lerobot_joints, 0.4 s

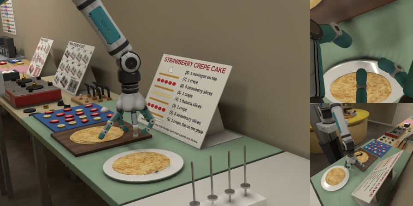R joints 23 50 101 0 30 62, 548 -208 53, 0 0 -100, 9 -100 0, 52, tips 0 -34 135, 113 -36 129, 20 28 135, -20 28 135, -112 -37 130. Torso joints 830. Base. Camera -313 -1355 544, 62 74 -26, 75 -65 -6
{"j1.pos": 23.0, "j2.pos": 49.6, "j3.pos": 100.6, "j4.pos": -0.4, "j5.pos": 29.9, "j6.pos": 62.1, "grip.pos": 33, "thumb_x.pos": 0.0, "thumb_y.pos": -34.1, "thumb_z.pos": 134.9, "index_x.pos": 112.9, "index_y.pos": -36.4, "index_z.pos": 129.0, "middle_x.pos": 19.9, "middle_y.pos": 27.6, "middle_z.pos": 134.8, "ring_x.pos": -19.9, "ring_y.pos": 27.6, "ring_z.pos": 135.1, "little_x.pos": -112.2, "little_y.pos": -36.6, "little_z.pos": 129.6, "t1.pos": 830.0, "forward.pos": 0.0, "left.pos": 0.0, "turn_left.pos": 0.0}

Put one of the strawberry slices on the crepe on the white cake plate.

{"j1.pos": 12.2, "j2.pos": 50.5, "j3.pos": 98.5, "j4.pos": -0.3, "j5.pos": 31.1, "j6.pos": 67.2, "grip.pos": 33, "thumb_x.pos": 0.0, "thumb_y.pos": -34.5, "thumb_z.pos": 135.0, "index_x.pos": 113.2, "index_y.pos": -36.5, "index_z.pos": 128.7, "middle_x.pos": 20.5, "middle_y.pos": 28.1, "middle_z.pos": 134.5, "ring_x.pos": -19.6, "ring_y.pos": 27.2, "ring_z.pos": 134.7, "little_x.pos": -112.5, "little_y.pos": -36.7, "little_z.pos": 129.3, "t1.pos": 830.0, "forward.pos": 0.0, "left.pos": 0.0, "turn_left.pos": 0.0}
